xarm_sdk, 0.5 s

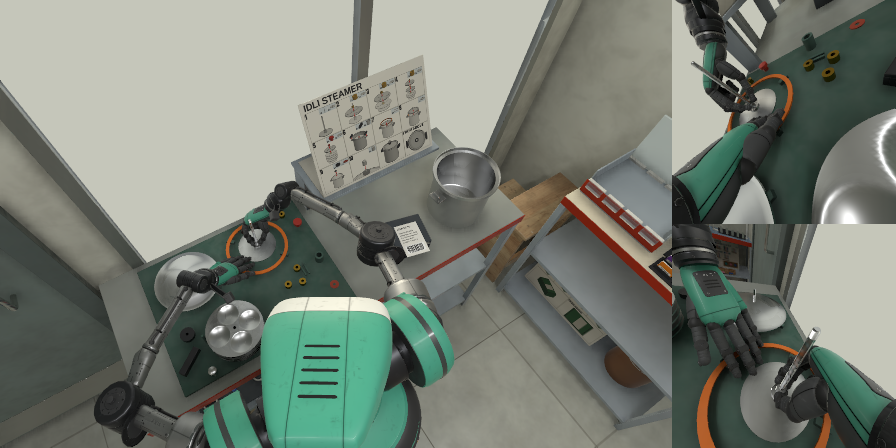R 628 -54 38, -29 20 -94, 60 80 -1, 9, tips 15 37 123, 24 61 125, 6 62 124, -10 40 62, -21 39 56. L 528 83 9, -4 7 -100, -49 87 8, 28, tips 56 -104 74, 27 -141 100, 4 -153 102, -17 -145 98, -39 -119 90. Base. Camera -116 91 1252, 46 -28 -84, -52 -86 0
right.set_servo_cartesian([627.5, -54.2, 37.5, -179.5, -20.6, 143.2])
right.set_gripper_position(79)
right.move_thumb(14.8, 37.3, 122.8)
right.move_index(24.0, 60.6, 125.2)
right.move_middle(6.3, 61.8, 123.8)
right.move_ring(-10.0, 40.0, 62.5)
right.move_little(-20.9, 39.3, 55.8)
left.set_servo_cartesian([528.0, 82.5, 8.5, 175.7, 0.0, -150.4])
left.set_gripper_position(250)
left.move_thumb(55.6, -104.1, 73.9)
left.move_index(26.5, -141.1, 100.0)
left.move_middle(3.7, -153.4, 101.7)
left.move_ring(-17.4, -144.7, 97.6)
left.move_little(-39.2, -119.3, 89.6)
base.move(0.0, 0.0, 0.0)

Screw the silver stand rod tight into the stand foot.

right.set_servo_cartesian([621.7, -53.5, 33.3, -180.4, -20.8, 106.3])
right.set_gripper_position(0)
right.move_thumb(17.5, 47.6, 119.9)
right.move_index(22.2, 54.2, 122.9)
right.move_middle(6.3, 57.8, 122.8)
right.move_ring(-9.9, 40.8, 56.8)
right.move_little(-21.0, 40.8, 52.3)
left.set_servo_cartesian([528.2, 83.1, 7.0, 175.1, -0.1, -150.3])
left.set_gripper_position(237)
left.move_thumb(55.7, -104.0, 73.9)
left.move_index(27.2, -143.4, 96.9)
left.move_middle(4.7, -150.5, 104.5)
left.move_ring(-17.8, -144.5, 98.3)
left.move_little(-40.2, -122.8, 85.1)
